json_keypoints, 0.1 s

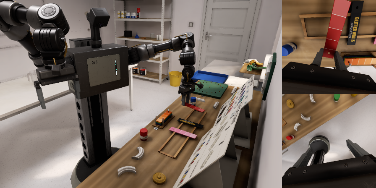R 471 -364 335, 0 0 -100, 0 -100 0, 110. L 460 380 87, 0 0 -100, 4 -100 0, 35. Base. Camera 1125 -531 622, -71 58 -40, 63 77 0
{"right": {"points": [471.4, -364.3, 454.7, 471.5, -299.4, 334.7, 471.4, -429.4, 334.8]}, "left": {"points": [460.2, 380.8, 207.3, 461.7, 352.9, 87.3, 459.3, 408.1, 87.2]}, "base": [0.0, 0.0, 0.000]}

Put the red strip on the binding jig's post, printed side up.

{"right": {"points": [472.0, -365.1, 454.0, 472.0, -300.1, 334.0, 472.0, -430.1, 334.0]}, "left": {"points": [448.2, 344.1, 208.1, 440.4, 324.1, 88.2, 456.2, 363.3, 88.1]}, "base": [-0.1, 0.0, 0.001]}
